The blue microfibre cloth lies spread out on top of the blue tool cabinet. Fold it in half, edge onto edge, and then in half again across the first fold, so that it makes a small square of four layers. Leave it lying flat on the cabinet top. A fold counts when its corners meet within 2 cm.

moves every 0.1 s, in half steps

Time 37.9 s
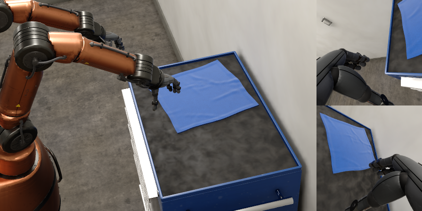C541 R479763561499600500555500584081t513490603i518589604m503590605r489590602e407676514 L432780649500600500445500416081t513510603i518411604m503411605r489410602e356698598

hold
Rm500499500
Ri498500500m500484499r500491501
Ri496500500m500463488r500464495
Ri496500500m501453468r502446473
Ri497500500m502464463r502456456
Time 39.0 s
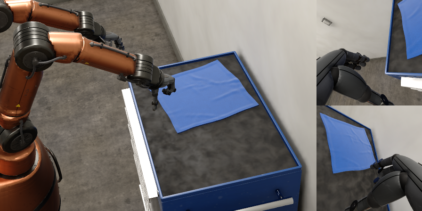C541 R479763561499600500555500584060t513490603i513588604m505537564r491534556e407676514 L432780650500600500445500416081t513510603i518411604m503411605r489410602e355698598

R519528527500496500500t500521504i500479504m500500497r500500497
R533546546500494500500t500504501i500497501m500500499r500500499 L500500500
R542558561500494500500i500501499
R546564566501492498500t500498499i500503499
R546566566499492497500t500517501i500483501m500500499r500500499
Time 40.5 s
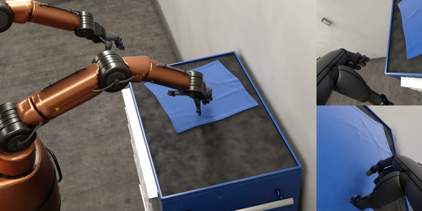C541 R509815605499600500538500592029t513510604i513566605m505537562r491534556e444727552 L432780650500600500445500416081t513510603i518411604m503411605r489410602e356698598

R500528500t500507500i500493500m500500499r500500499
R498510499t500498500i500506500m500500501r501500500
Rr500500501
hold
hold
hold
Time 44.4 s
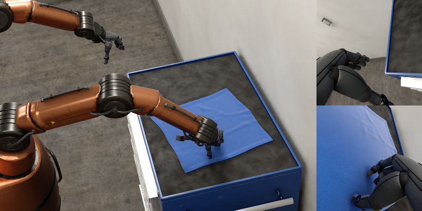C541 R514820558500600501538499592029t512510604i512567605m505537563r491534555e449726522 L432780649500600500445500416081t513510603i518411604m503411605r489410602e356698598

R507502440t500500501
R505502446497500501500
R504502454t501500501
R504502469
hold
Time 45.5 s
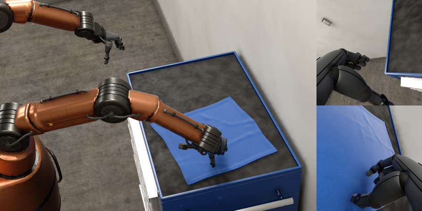C541 R516815545500600500538500592029t513511605i513566605m505537563r491534555e448725516 L432780649500600500445500416081t513510603i518411604m503411605r489410602e356698598

R503452536498500495500i500501500
R508460564496500490500
R513476590495500487500
R513486605493500484500
R514488607494500482500
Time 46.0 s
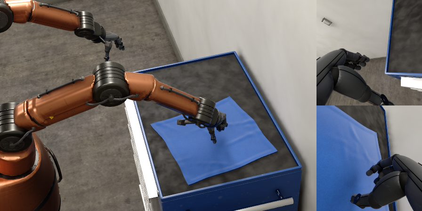C541 R519809563509599496538500592029t513511605i513567605m505537563r491534555e447719526 L432780649500600500445500416081t513510603i518411604m503411605r489410602e356698598

R515488606494500482500
R515488606494500482500
R514488607494500482500
R514486609493500484500
R514486603493500484500
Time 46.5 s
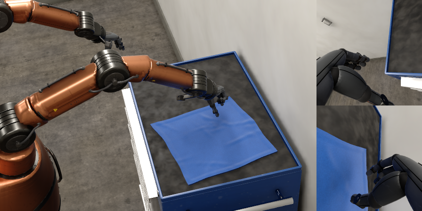C541 R524805595525596489538500592029t513511605i513567605m505537563r491534555e444722546 L432780649500600500445500416081t513510603i518411604m503411605r489410602e356698598

R513488596493498484500
R511490578495500487500
R508492559497500490500
R505496536499500493500
R501498513
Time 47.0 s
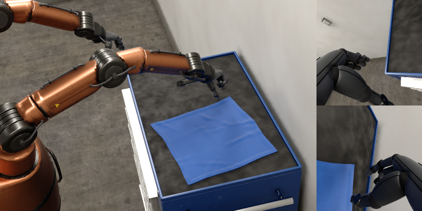C541 R526804611534593486538500593029t513511605i513567605m505537563r491534555e441730561 L432780650500600500445500416081t513510603i518411604m503411605r489410602e356698598

hold
hold
hold
hold
R506512511497498492500
R514526523494498482500
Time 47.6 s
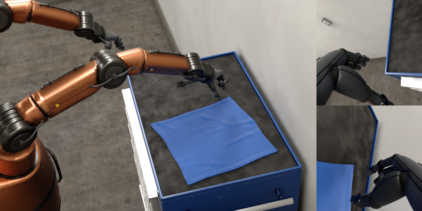C541 R527805613538591485537500593029t513511605i513567605m505537563r491534555e440732562 L432780649500600500445500416081t513510603i518411604m503411605r489410602e356698598

R521538532490498477500
R524542536489500474500
R519544534492500477500
R511540526494498482500
R505534513
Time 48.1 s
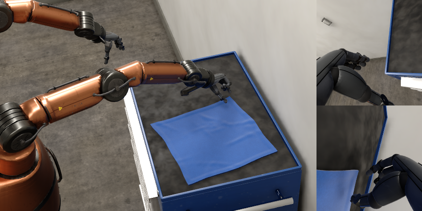C541 R533817620554581479536500593029t513511605i513567605m505537563r491534555e438752569 L432780650500600500445500416081t513510603i518411604m503411605r489410602e356698598

R502528505
R502516501
R500506500
hold
hold
hold
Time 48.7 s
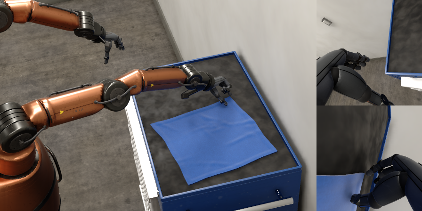C541 R533820621555581479537500593029t513511605i513567605m505537563r491534555e438761567 L432780650500600500445500416081t513510603i518411604m503411605r489410602e356698598

R501500498
R501502498
R498504499
R498504499
R499500497t500505499i500495500m500500499
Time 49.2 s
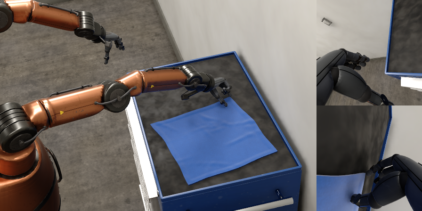C541 R533821620554581479537500593029t513511605i513567605m505537563r491534555e438762567 L432780650500600500445500416081t513510603i518411604m503411605r489410602e356698598

R499500493t500512498i500489499m500500497r500500498
R498500495t500518497i501482497
R498504495t501517497i502484497m500500497r500500497
R496504494t501513497i501487497m500500497
R496502494t501510498i501491498r500500498
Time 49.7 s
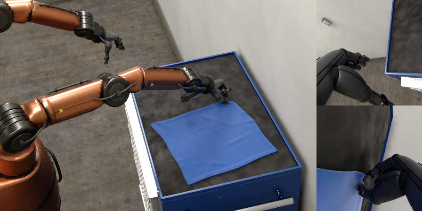C541 R533821619555581479537500593000t514531601i514547602m505537558r491534552e438757568 L432780649500600500445500416081t513510603i518411604m503411605r489410602e356698598

R496502494t500507498i500493498m500500497r500500498
R499504493t500506499r500500498
R499502493t501506499i501495499m500500498r500500498
R497502492t501506499i501494499m500500498r500501498
R497504492t501506498i501493498m500500498r500501498
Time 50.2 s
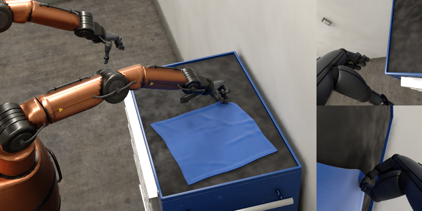C541 R532822617555581479536500593000t513536601i515544602m505537555r491534549e438753568 L432780650500600500445500416081t513510603i518411604m503411605r489410602e356698598

R497504492t501506498i501492497m500500498r500501498
R497504490t501507498m500501498r500501498
R499506491
R499506491t501508497i501491497r500501499
R497506490
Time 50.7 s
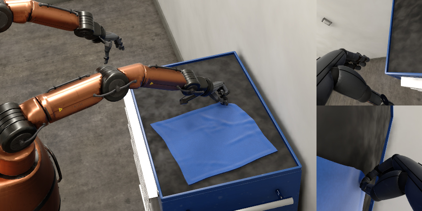C541 R531822616555581479537499593000t512536602i514544603m505538552r491536547e439750568 L432780649500600500445500416081t513510603i518411604m503411605r489410602e356698598

Ri502490496
Rt502509497
hold
hold
R496484498497506501500i501489495
R494464498499514502500
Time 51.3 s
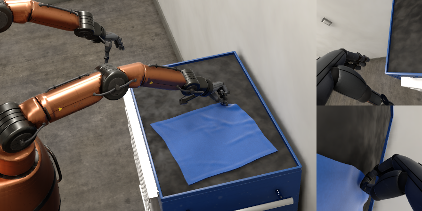C541 R531821615554581477538500593000t512537602i514544603m505538552r491536547e438747569 L432780649500600500445500416081t513510603i518411604m503411605r489410602e356698598

R491442496504522506500
R486434492507524514500t502510496
R484444491510520519500t501499502i500502502m500499510r500498509
R490470494507512514500
Rt501500502i500500502
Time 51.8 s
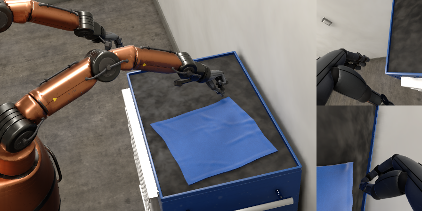C541 R528808614541588474553500585000t512535604i514546605m505536560r491534553e434736573 L432780649500600500445500416081t513510603i518411604m503411605r489410602e356698598

Rt501502501i501496500
Rt501503499i501496498
R500500500500498500500t501502499i500498499
R503504503499496497500t501501499
R506508507497492497500t500491500i498508500
